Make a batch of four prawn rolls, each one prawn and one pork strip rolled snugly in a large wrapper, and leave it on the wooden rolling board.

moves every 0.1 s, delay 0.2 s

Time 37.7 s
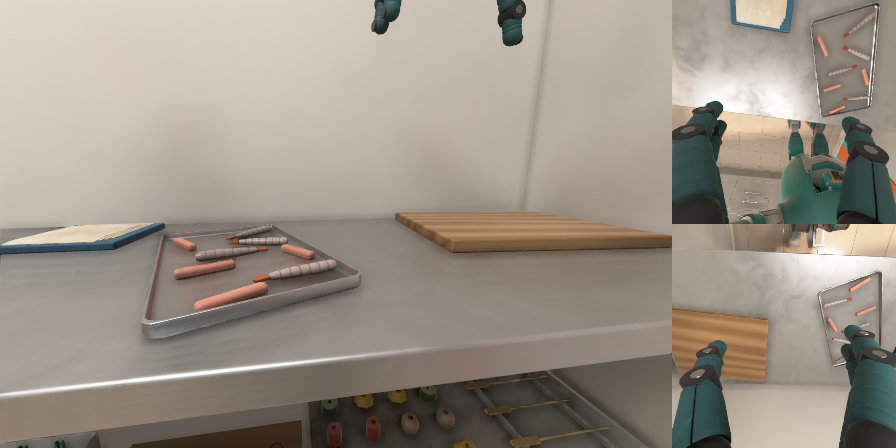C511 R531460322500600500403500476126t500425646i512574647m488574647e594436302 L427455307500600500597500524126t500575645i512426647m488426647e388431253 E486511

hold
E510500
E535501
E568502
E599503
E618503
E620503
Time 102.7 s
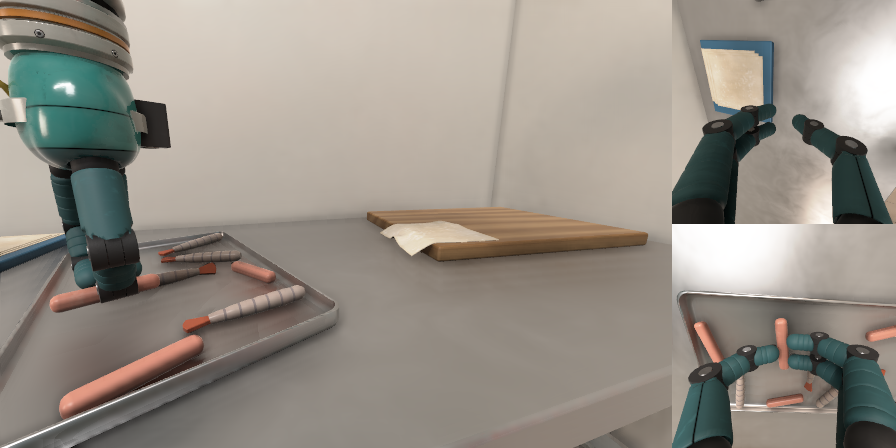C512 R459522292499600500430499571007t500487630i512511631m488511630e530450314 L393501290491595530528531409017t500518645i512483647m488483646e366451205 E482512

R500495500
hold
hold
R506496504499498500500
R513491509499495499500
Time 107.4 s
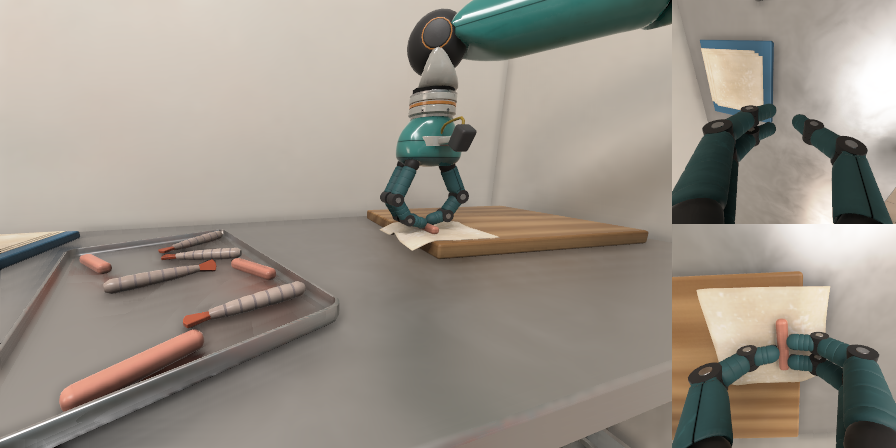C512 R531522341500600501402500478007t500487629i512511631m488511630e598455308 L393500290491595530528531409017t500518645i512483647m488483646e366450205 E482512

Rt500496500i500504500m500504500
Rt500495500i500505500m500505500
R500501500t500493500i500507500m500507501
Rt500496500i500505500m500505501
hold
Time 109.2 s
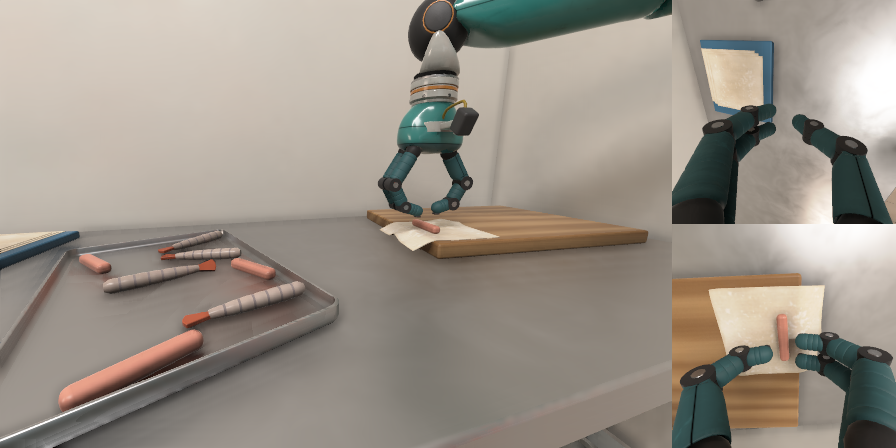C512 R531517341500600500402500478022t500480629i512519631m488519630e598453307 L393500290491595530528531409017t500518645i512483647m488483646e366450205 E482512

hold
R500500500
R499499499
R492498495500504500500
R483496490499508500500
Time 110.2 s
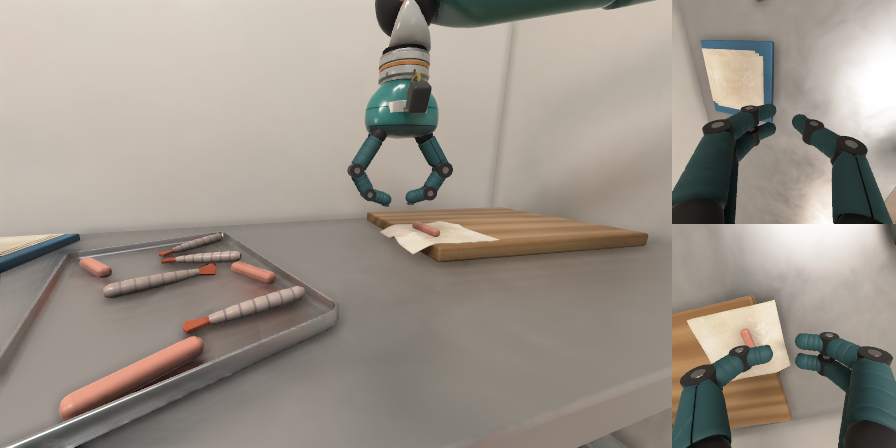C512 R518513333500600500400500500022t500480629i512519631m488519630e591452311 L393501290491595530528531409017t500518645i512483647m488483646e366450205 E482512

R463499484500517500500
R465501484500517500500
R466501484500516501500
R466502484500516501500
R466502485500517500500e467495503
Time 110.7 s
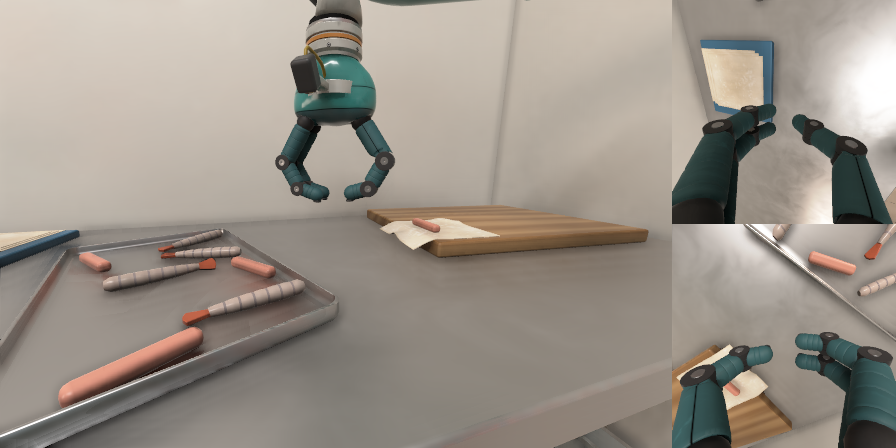C512 R497511324501600500405501532022t500480629i512519631m488519630e573449317 L393499290491595530528531409017t500518645i512483647m488483646e366450205 E482512

R466503484500517500500
R466504483500517500500
R466504484500517500500
R464503484500516501500
R461507483500515501500
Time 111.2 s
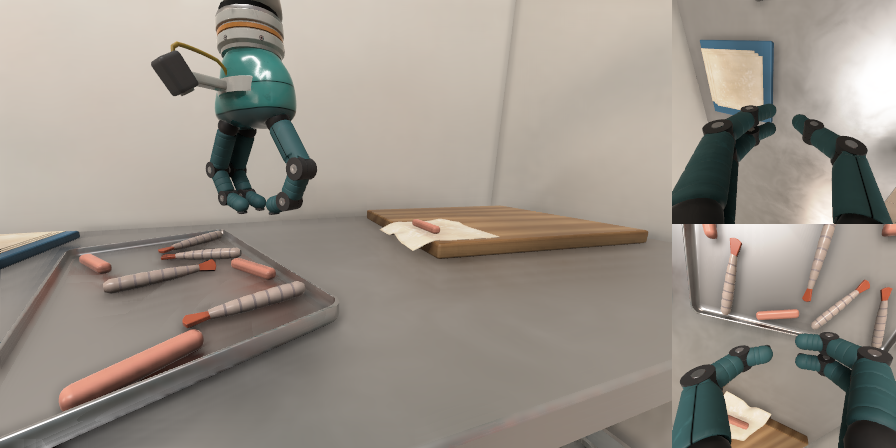C512 R478513315501600500420501560022t500480629i512519631m488519630e554448318 L393500290491595530528531409017t500518645i512483647m488483646e366450206 E482512

R460511483500514500500e459502493
R468512486500511500500
R478511489501507501500
R489507494
hold
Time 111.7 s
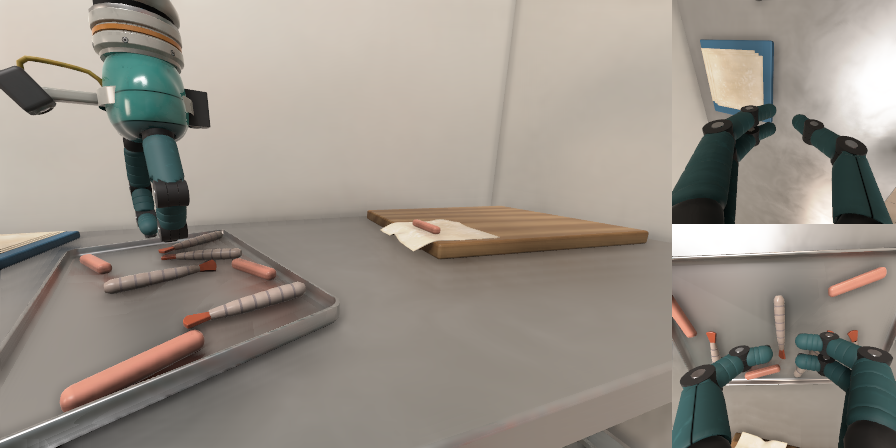C512 R458518306501600500438501579022t500480629i512519631m488519630e532450315 L393500290491595530528531409017t500518645i512483647m488483646e366450205 E482512

R500500501500500500500
hold
hold
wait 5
R501505499
R503509497
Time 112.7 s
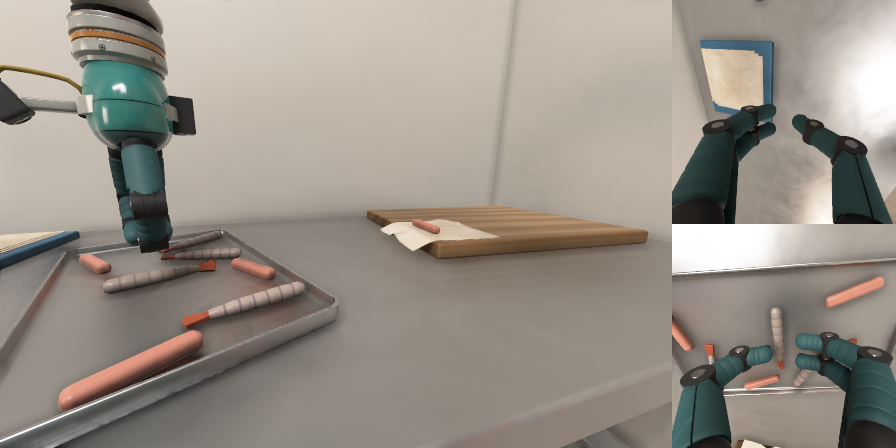C512 R457519306500600500439500579022t500480629i512519631m488519630e531451315 L393500290491595530528531409017t500518645i512483647m488483646e366450205 E482512

R503511497
R503511498500500501500
R502509499
R501506500
R500505500
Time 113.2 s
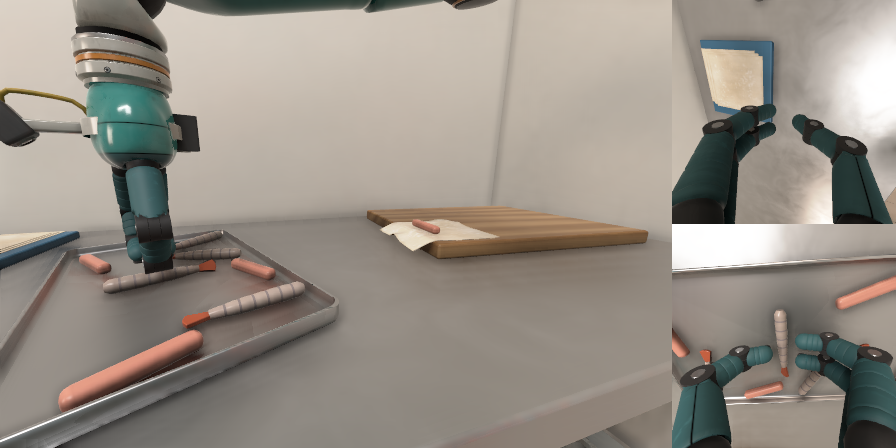C512 R458523305500600500439500579022t500480629i512519631m488519630e531453316 L393500290491595530528531409017t500518645i512483647m488483646e366450205 E482512

R500505500
hold
hold
hold
R500500501
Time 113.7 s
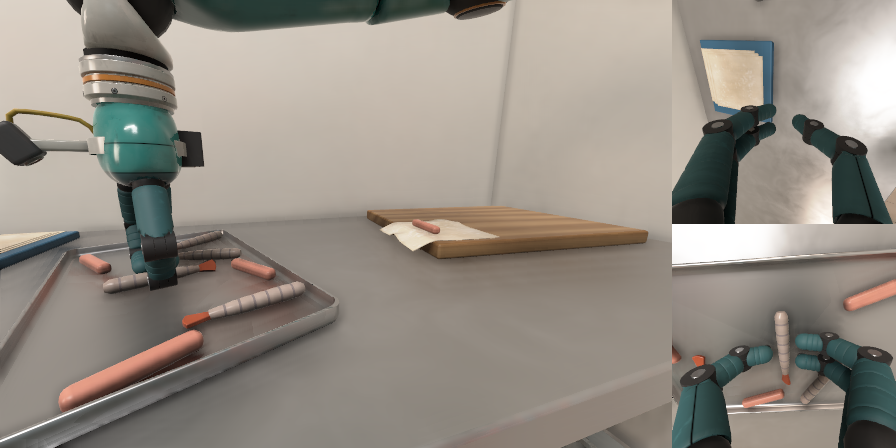C512 R459526305500600500439500579022t500480629i512519631m488519630e532455316 L393500290491595530528531409017t500518645i512483647m488483646e366450205 E482512

R500501501
hold
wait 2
Rt500505500i500495500m500495500
hold
Ri500495500m500495500
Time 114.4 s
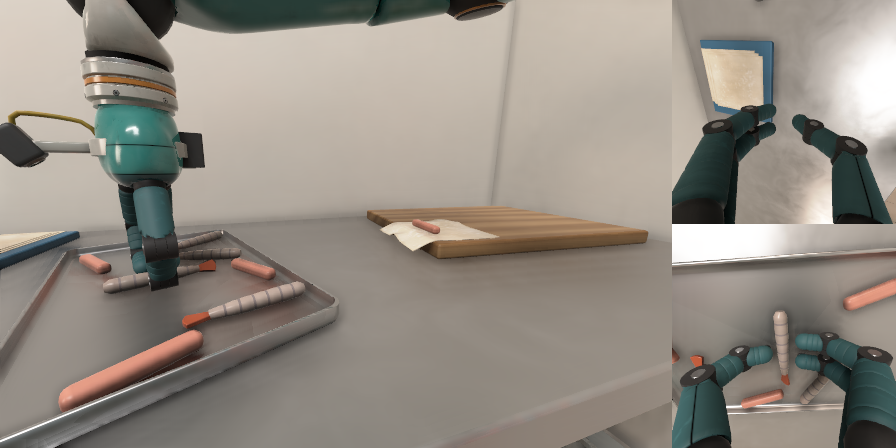C512 R459526305500600500439500579020t500481629i512518631m488518630e532455316 L393500290491595530528531409017t500518645i512483647m488483646e366450205 E482512

Rt500503500i500495500m500495500
Rt500502500i500495500m500495500
Rt500503500i500495500m500495500
Rt500503500i500495500m500495500
Rt500499500i500499500m500499500
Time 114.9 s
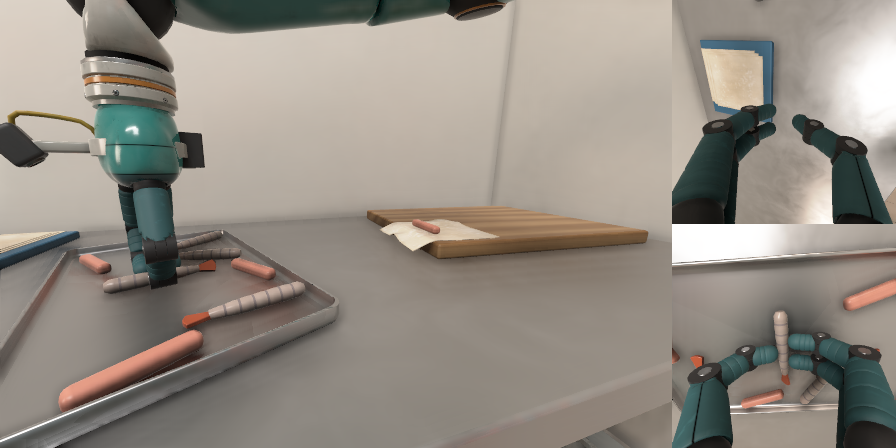C512 R459526305500600500439500579008t500486629i512511631m488511631e532455316 L393500290491595530528531409017t500518645i512483647m488483646e366450205 E482512

Rt500501498i500498498m500499498
Rt500502498m500498498
Rt500504498i500497498m500497499
hold
hold
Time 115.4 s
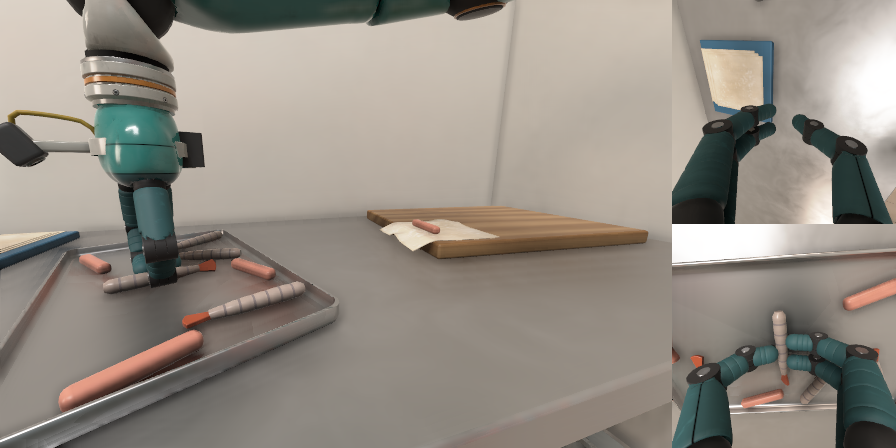C512 R459526305500600500439500579007t500486629i512510630m488510630e532455316 L393500290491595530528531409017t500518645i512483647m488483646e366450205 E482512

R499497500
R499494500
R500493500
R501493500
R500492500
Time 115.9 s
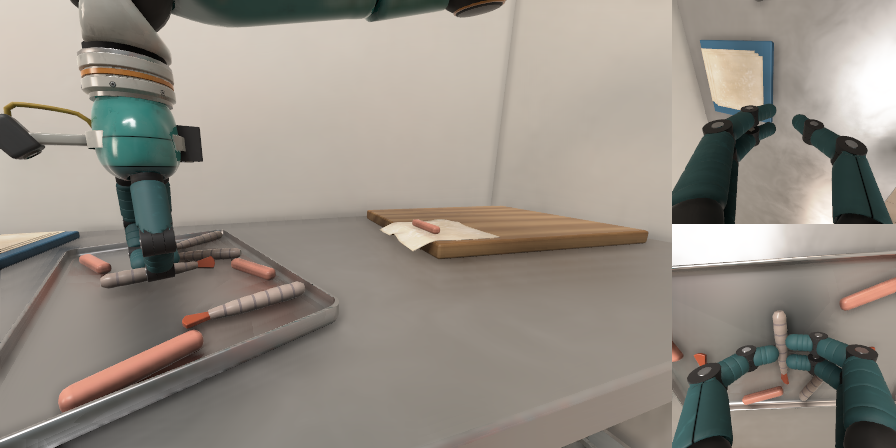C512 R458524305500600500439500579006t500486629i512510630m488509631e532454316 L393500290491595530528531409017t500518645i512483647m488483646e366450205 E482512

R499492500
R500493500
R501493499
R501493499
R501493500
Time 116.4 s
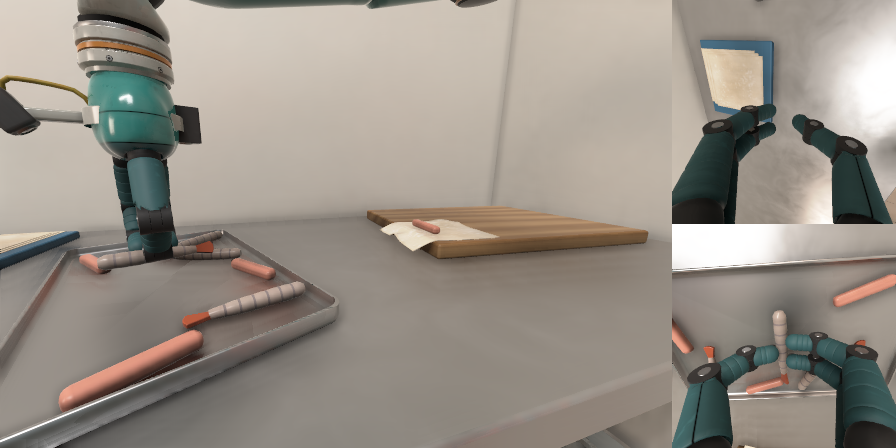C512 R459520305500600500439500579006t500486629i512510630m488509631e532452316 L393500290491595530528531409017t500518645i512483647m488483646e366450205 E482512

R500496500
hold
hold
hold
R508496504500497500500e508494501
R517491510500492500500
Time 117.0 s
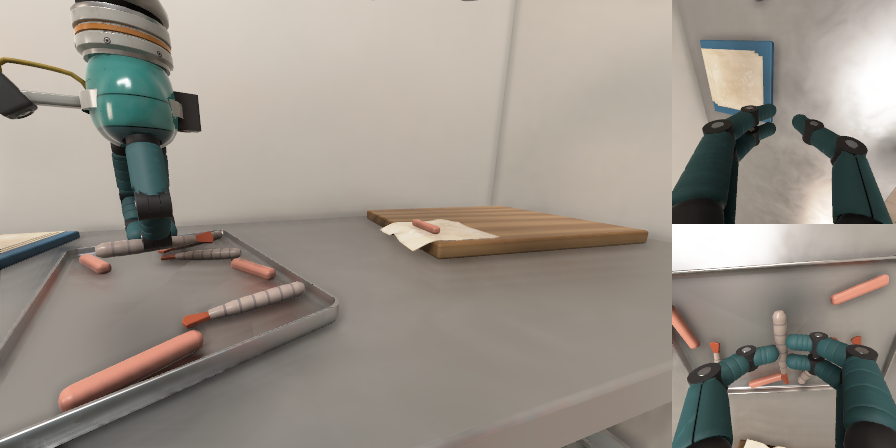C512 R459518305500600500439500579006t500486629i512510630m488509631e533451316 L393500290491595530528531409017t500518645i512483647m488483646e366450205 E482512

R525488515501487501500
R532488518502484501500
R536491520502483502500
R536496519501482502500
R536500518501482502500e541502501
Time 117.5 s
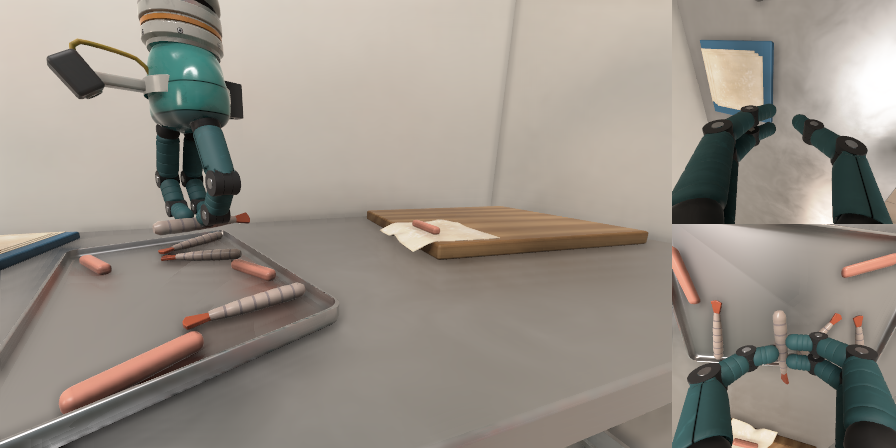C512 R471513312498600502424497564006t500486629i512510630m488509631e549448318 L393500290491595530528531409017t500518645i512483647m488483646e366450205 E482512

R536501517501483501500
R536500516501483501500
R536500516501482502500
R536500517500482502500t500504498i500498500m500497498
R537500517500482502500e538500489
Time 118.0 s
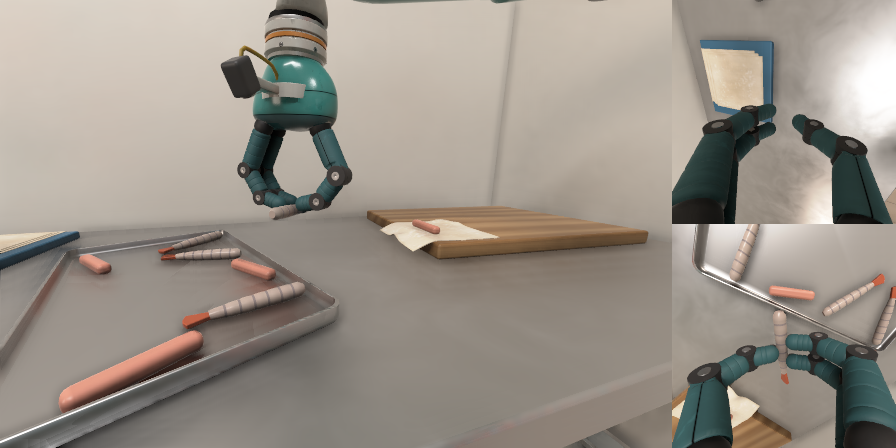C512 R490513320494600502408493538006t500486629i512510630m488509631e568450318 L393500290491595530528531409017t500518645i512483647m488483646e366450205 E482512

R538499519500482502500
R540499520500483503500
R542501519500484503500
R543502518500485503500
R542506517500487504500
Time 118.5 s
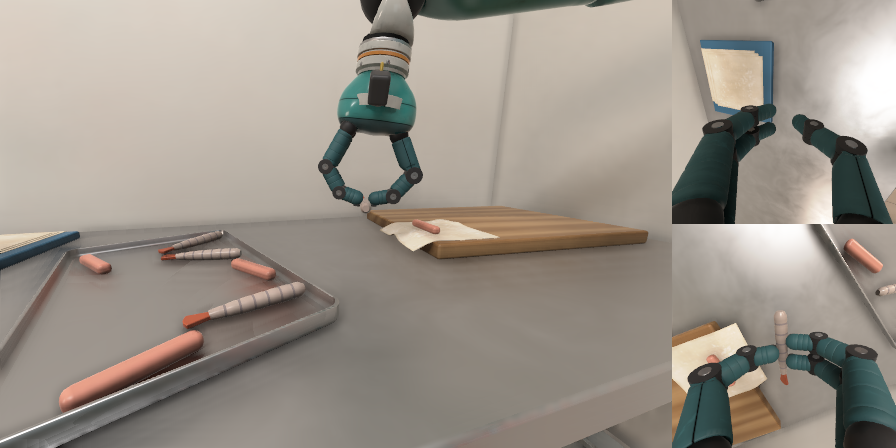C512 R511513330488599500401488505006t500486629i512510631m488509631e590452311 L393500290491595530528531409017t500518645i512483647m488483646e366450205 E482512

R539510517500489504500
R532511514500491503500
R521509511500494502500
R510505506500497501500
hold
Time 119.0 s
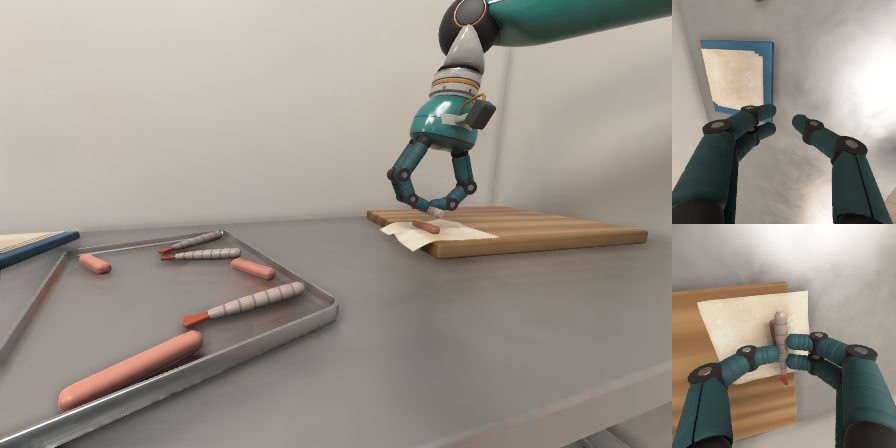C512 R533517340481598496404480481006t500487629i512510631m488509630e607455301 L393500290491595530528531409017t500518645i512483647m488483646e366450205 E482512

hold
hold
hold
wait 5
R501502499500500501500
R502503498
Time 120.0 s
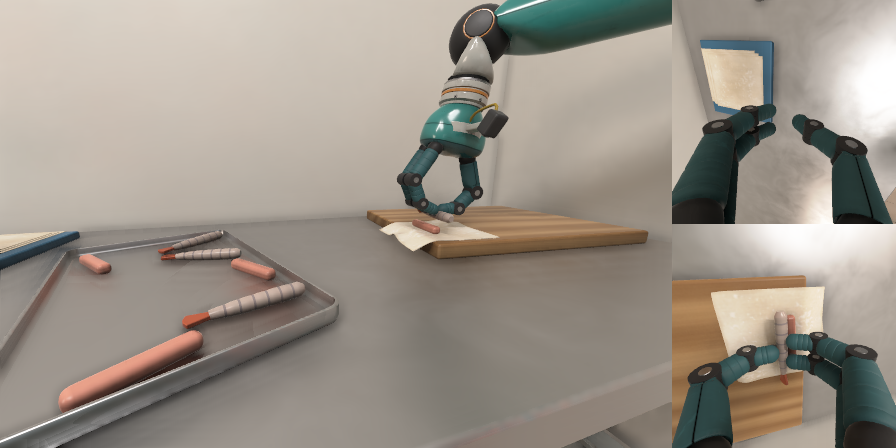C512 R535518341480598496404480480006t500487629i512510631m488509630e607455301 L393500290491595530528531409017t500518645i512483647m488483646e366450205 E482512

R502504498
R501505499
R501505500
R501504499e500497499
hold
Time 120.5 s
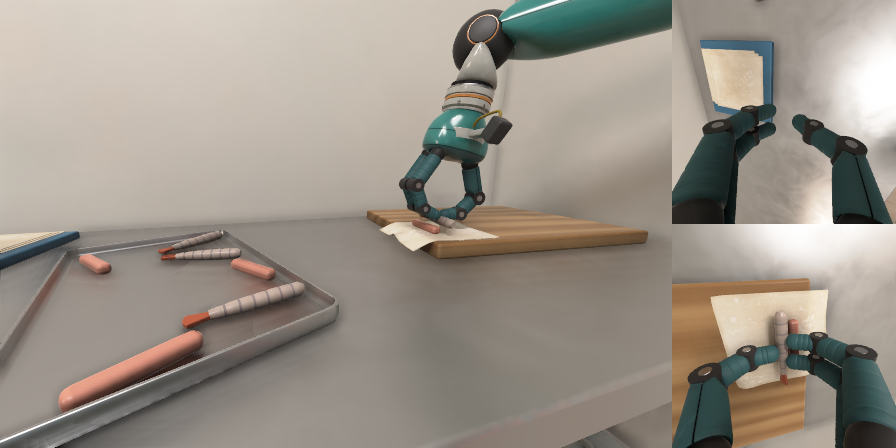C512 R535520340480598496404479480006t500487629i512510631m488509630e608456300 L393500290491595530528531409017t500518645i512483647m488483646e366450205 E482512

hold
R500500500
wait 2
R500501500
R499501499
R499501499
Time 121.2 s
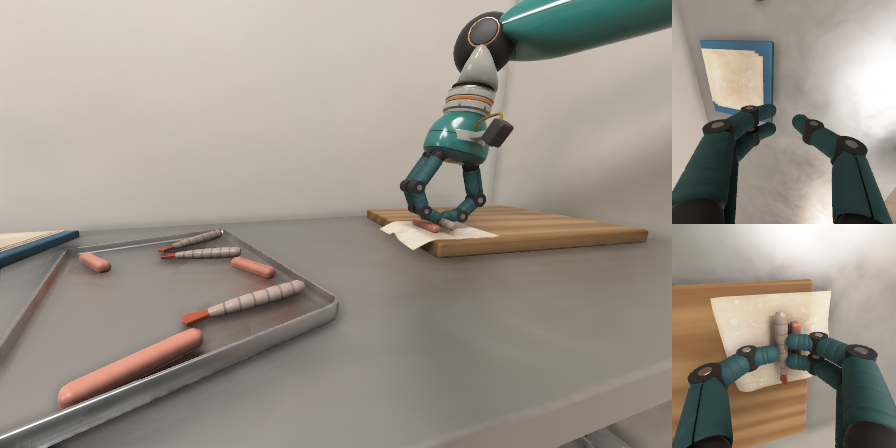C512 R535520340480598496404479480006t500487629i512510631m488509630e608455300 L393500290491595530528531409017t500518645i512483647m488483646e366450205 E482512

hold
hold
Rt500502499m500498499
Rt500501500i500499500m500499500
Rt500499500i500501500m500501500
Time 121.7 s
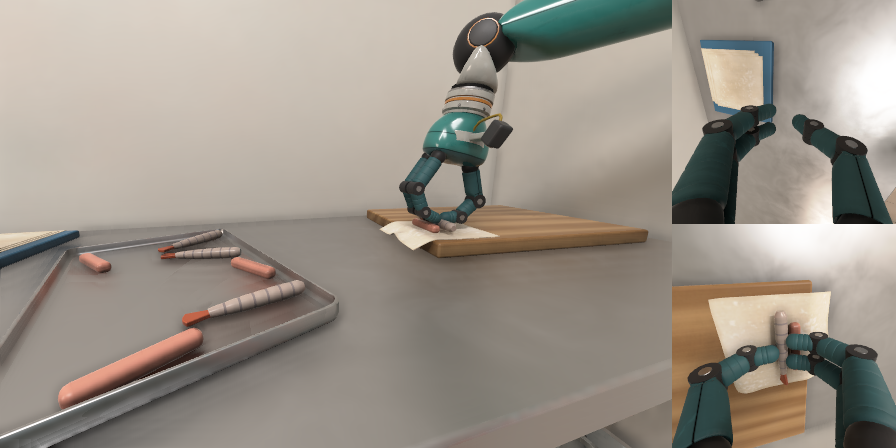C512 R535520340480598496404479480006t500486629i512510631m488509630e608455300 L393500290491595530528531409017t500518645i512483647m488483646e366450205 E482512

Rt500498500i500503500m500502500
Rt500496500i500504500m500504500
Rt500495500i500505500m500505500
Rt500497500i500506500m500506500
Ri500504500
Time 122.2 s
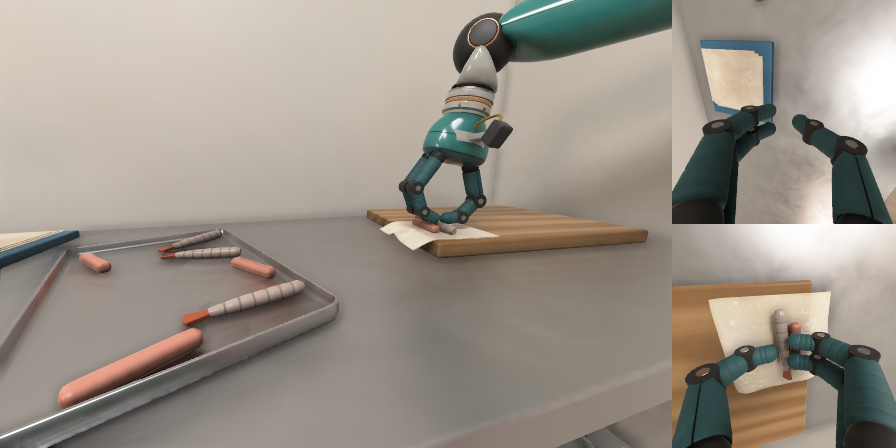C512 R535520340480598496404479480013t500483630i512513631m488512631e608455300 L393500290491595530528531409017t500518645i512483647m488483646e366450205 E482512

hold
hold
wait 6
R500496500500500498500
R500492500501500495500
R500491500502500494500
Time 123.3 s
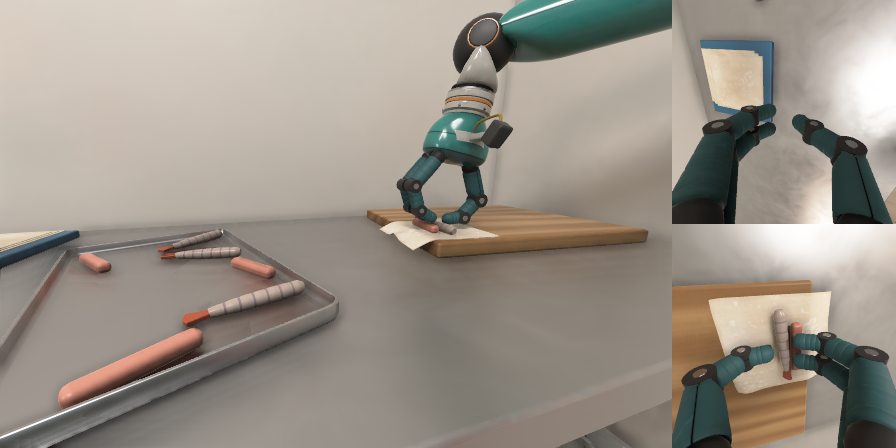C512 R535520340480598495404479480018t500481630i512517631m488517631e608454300 L393500290491595530528531409017t500518645i512483647m488483646e366450205 E482512

R500491500501500494500
R500492500501500494500
R499492500501500494500
R500495500
hold
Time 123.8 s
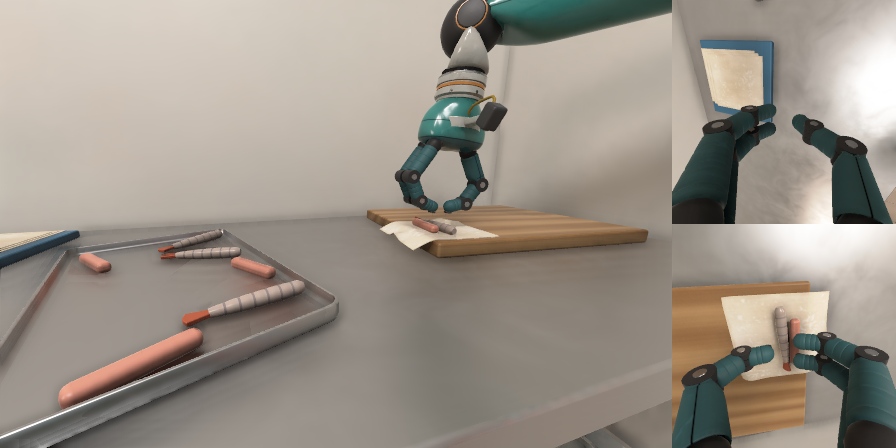C512 R536515340491600498403491479018t500481630i512517631m488517631e604453303 L393500290491595530528531409017t500518645i512483647m488483646e366450206 E482512

hold
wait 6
Lt500502501i500498501m500498501
Lt500515505i500485504m500485504
Lt500534506i500469504m500465505
Lt500550501i500453501m500455502
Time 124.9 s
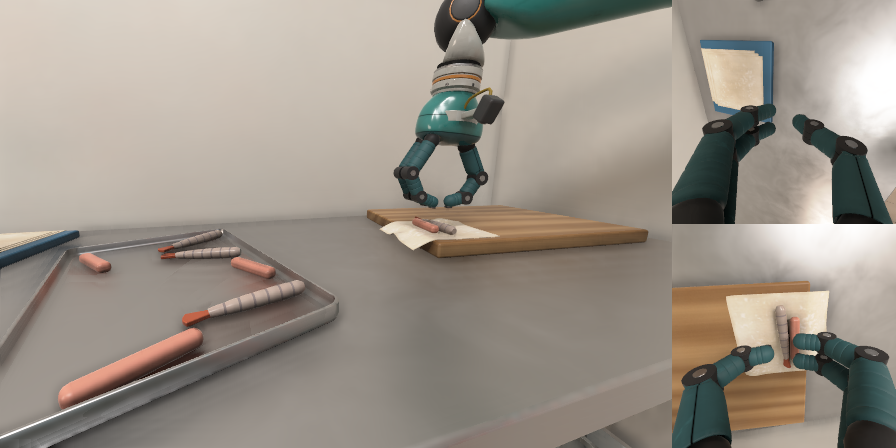C512 R536515340493600498402492479018t500481630i512517631m488517631e604453303 L393500290491595530528531409024t500521647i512480648m488480648e366450205 E482512

Lt500543496i500456497m500457497
Li500470495m500472495
Lt500512496
hold
Lt500502499
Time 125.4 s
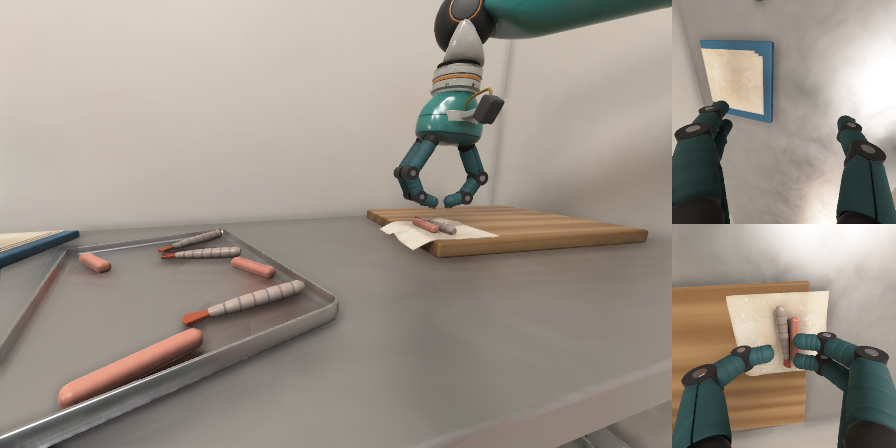C512 R536515340493600498402492479018t500481630i512517631m488517631e604453303 L393500290491595530528531409126t500572647i512429648m488430648e366450205 E482512

hold
hold
hold
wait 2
R502500500501499499500t500506500i500494500m500495500 L509500504499501498500t500493500i500507500m500506500
R504500501 L519500509498502495500t500488500i500512500m500511500
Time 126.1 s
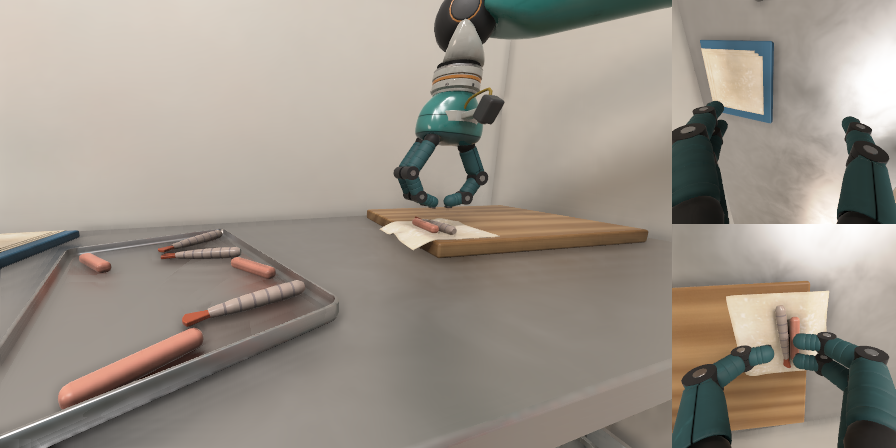C512 R536515340493600498402492479018t500481630i512517631m488517631e604453303 L393500290491595530528531409126t500575645i512426647m488427647e366450205 E482512

R506500502501500499500m500495500 L529501514498503492500t500488500i500511500
R508501503t500504500i500494499m500495500 L537501516499504490500t500490499i500511499m500510499
R508501503500500498500i500494499m500495500 L540501518499504489500t500493499i500511499m500510499
R508500503t500503500m500495500 L539500519498504489500t500494500i500511500m500510500
R507500503500500499500t500504500i500495500m500495500 L538500519498504489500t500495500i500512500m500511500e506505530
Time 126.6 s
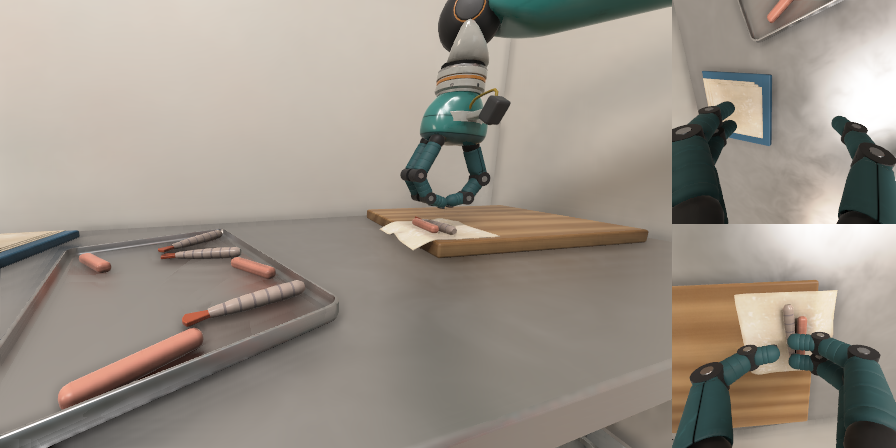C512 R538515341494600499402494479006t500487630i512511631m488511631e605452302 L405500295503596528527526407106t500562646i512440647m488439647e366452215 E482512

R508500503501500499500t500504500m500496500 L540500517499503489500t500494500i500513500m500512500
R508500502501500498500t500504500 L541500516499503489500t500492500i500512500m500511500
R508501502t500501499m500499499 L542500517499503489500t500491500i500512500m500511500
R507502503500500499500t500502498i500497499m500497499 L541502518499502489500t500491500i500512500m500512500
R507503503500500499500t500502498 L539503519499502489500t500491500i500511500m500512500
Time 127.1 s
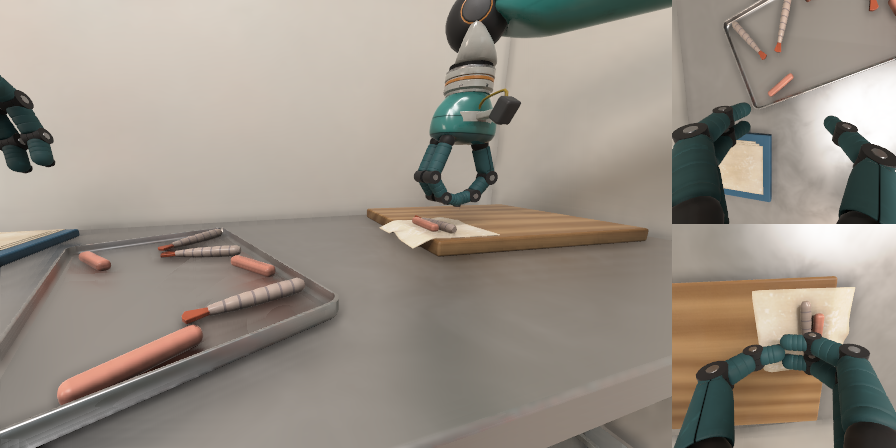C512 R543514342497600500402497478000t500493630i512504631m488505631e606452301 L428500305524594523525517405079t500553645i512458646m488455647e369456232 E482512

R507505502500500499500m500497499 L538503518498503489500t500491500i500505500m500511500
R506507502500500499500t500502499i500498499 L537504516498503488500t500490500i500505500m500505500
R504508501 L539506516499502488500t500488500m500504500e513512522
R503508500500500499500 L540508515499502488500t500499500i500502500
R502506501t500502499 L539508516499502489500t500497499i500505499m500505499
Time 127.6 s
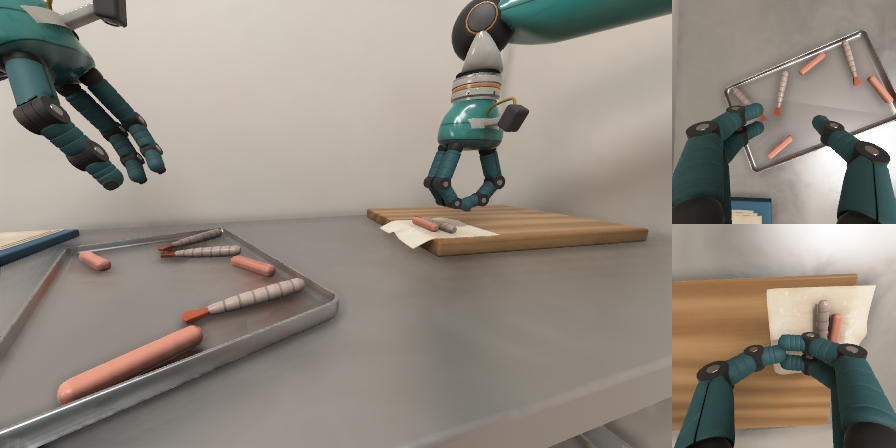C512 R546517343499600500402499478000t500493629i512503630m488503630e607453300 L451501315545587518523508403052t500539645i512470647m488470647e376463248 E482512

R501505501 L539508517499501489500t500499500i500501500m500501500
L540507517500501490500t500494499i500502499m500503499
L540508516500501491500t500498500i500498500m500499500
L539510515500500492500t500499500i500500501m500500499e522513519
L538512514501500493500t500497500i500502500m500502500
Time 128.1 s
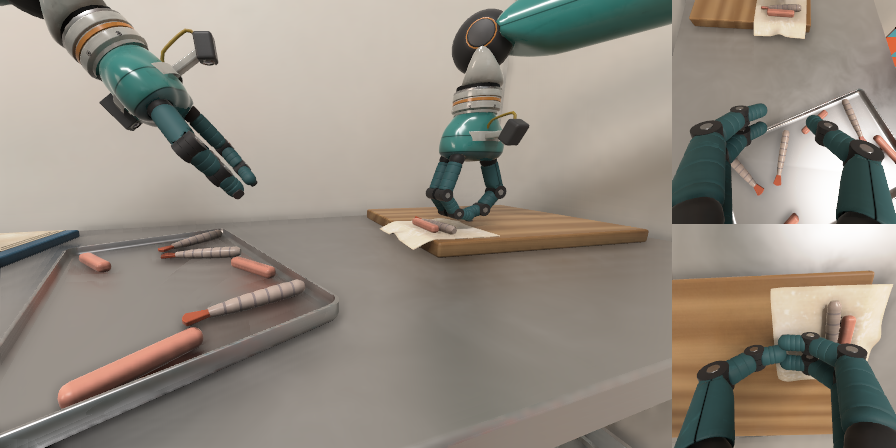C512 R547520344500600500402500478000t500494629i512503630m488503630e608454300 L476506325564576514521501402041t500532645i512474646m488474646e389474264 E482512

L539512514502500494500t500499500i500500501m500499500
L540515514501500495500t500496500i500502499m500502500
L539516513501499495500t500499500i500498500m500498500
L537518512501499496500
R500500500 L529515509501500497500e522509510
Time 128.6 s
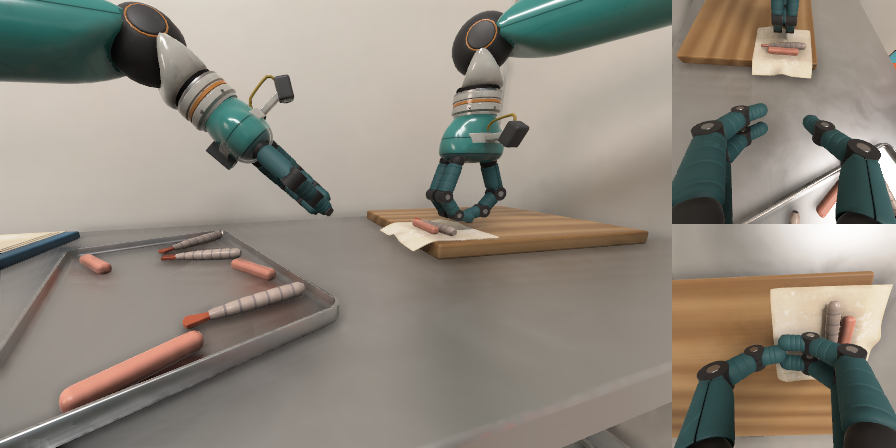C512 R547520344500600500402500478000t500494629i512503630m488503630e608454300 L498513332572567515520499402037t500529645i512474646m488474646e403483273 E482512

L521511505
L510505503
L503502501
hold
hold
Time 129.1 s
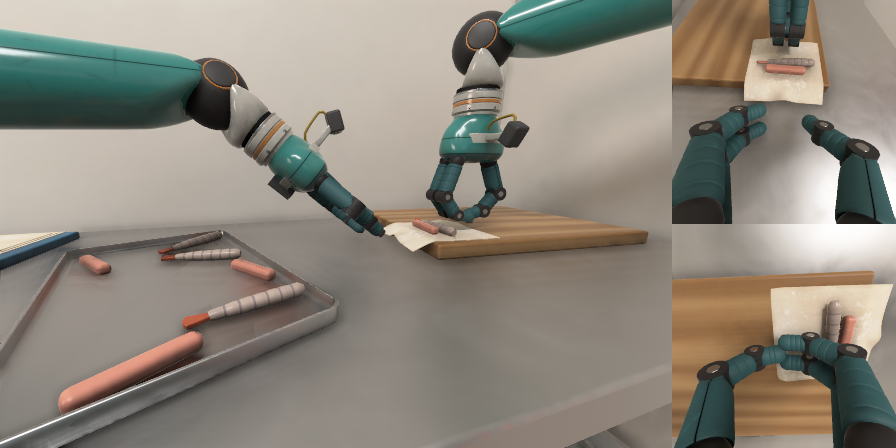C512 R547521344500600500402500478000t500494629i512503630m488503630e608454300 L510519336575565515521499402039t500529645i512473646m488472646e411486277 E482512

hold
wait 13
R500502501
R499504501
R499503500500501500500
R500501500
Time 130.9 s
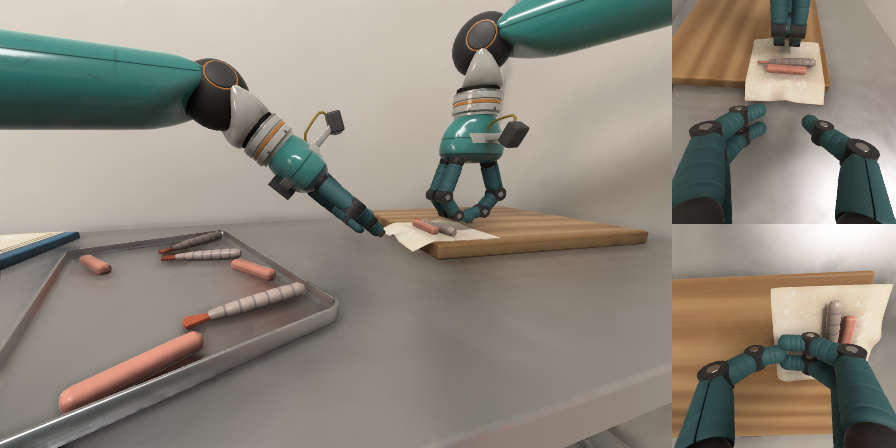C512 R547521344500600500402500478000t500494629i512503630m488503630e607454300 L510519336575565515521499402039t500529645i512473646m488472646e411486277 E482512

hold
hold
R500501500
hold
R500501500
hold
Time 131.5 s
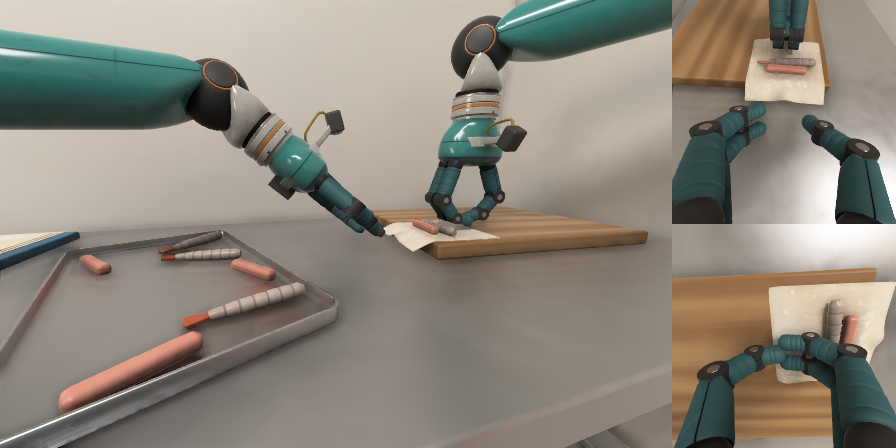C512 R547522344500600500402500479000t500494629i512503630m488503630e607455300 L510519336575565515521499402039t500529645i512473646m488472646e411486277 E482512

hold
hold
R500501500
R500502500
hold
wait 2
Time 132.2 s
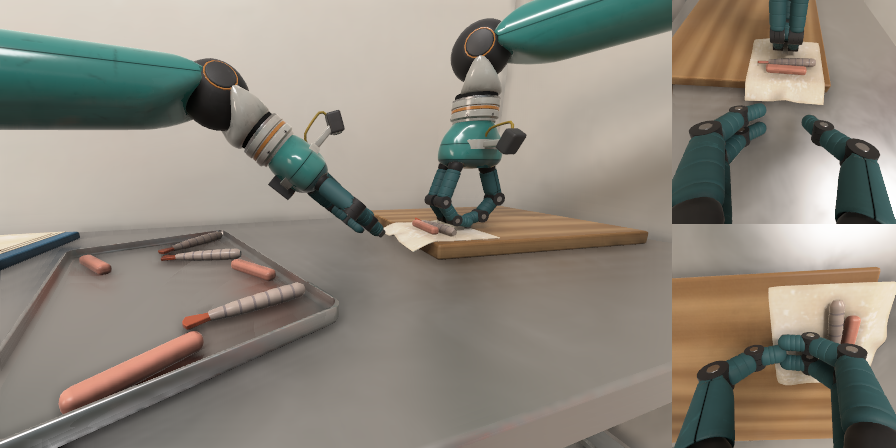C512 R547523344500600500402500479000t500494629i512503630m488503630e607455301 L510519336575565515521499402039t500529645i512473646m488472646e411486277 E482512

hold
R500501499
hold
R500500500
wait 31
R500501500
hold
R502501501
R503501501
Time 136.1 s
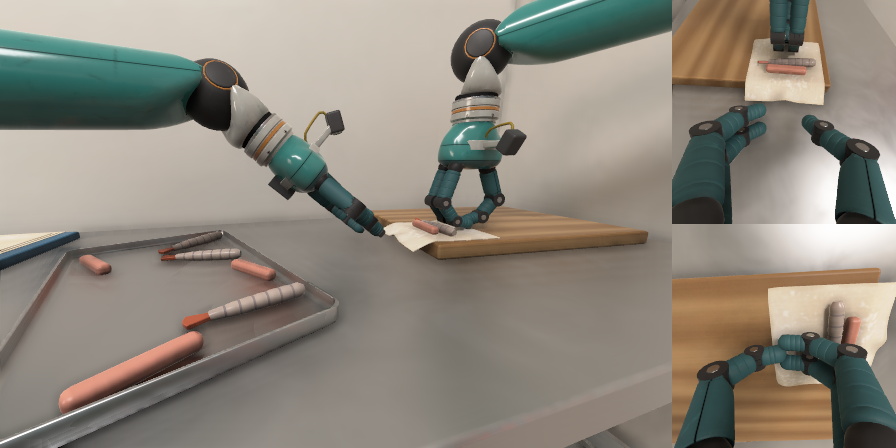C512 R547523344500600500402500479000t500494629i512503630m488503630e607455301 L510519336575565515521499402039t500529645i512473646m488472646e411486277 E482512

R503500501
R503499501
R504499501
R504500500
R504500500
